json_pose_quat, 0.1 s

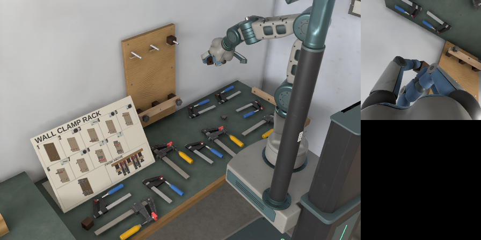R 588 -84 327, 66 -9 -75, 23 97 9, 25, tips 0 -15 157, -23 0 95, 0 29 161, 16 0 124. Base. Camera -533 855 1119, 65 -45 -61, -57 -82 0
{"arm": {"position": [0.588, -0.084, 0.327], "rotation": [0.357, 0.124, 0.926, 0.000], "gripper": 0.025, "thumb": [0.000, -0.015, 0.157], "index": [-0.023, 0.000, 0.095], "middle": [0.000, 0.029, 0.161], "ring": [0.016, 0.000, 0.124]}, "base": [0.000, 0.000, 0.000]}

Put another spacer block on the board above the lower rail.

{"arm": {"position": [0.585, -0.040, 0.358], "rotation": [0.352, 0.068, 0.933, 0.023], "gripper": 0.010, "thumb": [0.000, -0.013, 0.156], "index": [-0.023, 0.000, 0.098], "middle": [0.000, 0.025, 0.160], "ring": [0.020, 0.000, 0.118]}}
